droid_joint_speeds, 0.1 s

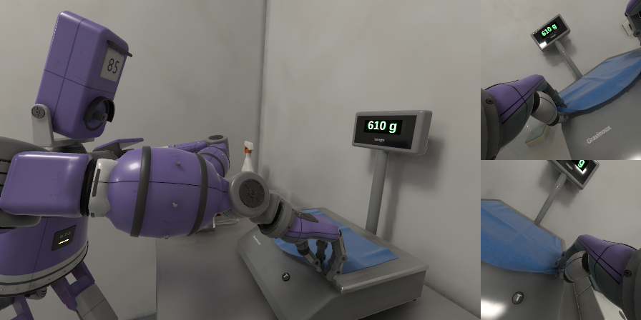R joints 139 10 -114 65 -91 26 -148, 709 87 1028, 28 20 -94, 77 54 34, 0, tips 15 42 124, 26 48 125, 4 51 125, -13 47 121. L joints 139 52 -111 131 27 -107 110, 545 261 1023, 46 34 -82, -65 -50 -57, 6, tips 15 -37 125, 21 -58 127, 4 -59 126, -13 -54 121. Torso joints 365. Camera 713 -319 1290, -40 90 -17, 91 41 4

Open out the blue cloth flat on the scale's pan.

[0.00, 0.00, 0.00, -0.01, 0.00, 0.00, 0.00, 1.00, 0.000, 0.000, 0.000, 0.000, 0.000, 0.000, 0.000, 0.000, 0.000, 0.000, 0.000, 0.000, -0.06, -0.10, -0.16, 0.13, -0.40, -0.28, 0.12, 1.00, 0.000, -0.015, 0.000, 0.001, -0.031, 0.004, 0.000, 0.014, 0.001, 0.000, 0.018, 0.001, 0.000]
